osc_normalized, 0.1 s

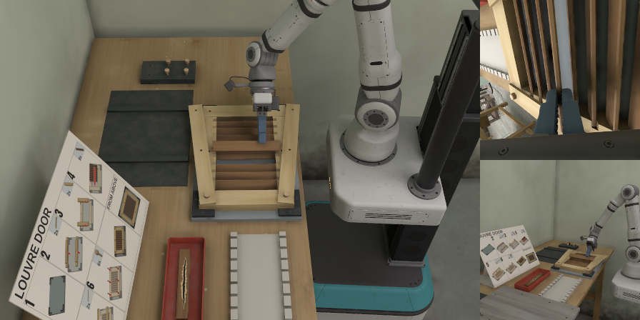R 370 87 58, -4 71 -71, 4 -71 -71, 5. Base. Camera 374 1135 1175, 3 -66 -75, -100 -5 0

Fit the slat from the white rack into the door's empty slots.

[0.003, 0.007, -0.005, 0.000, 0.000, 0.000, 0.92, 0.000, 0.000, 0.000]
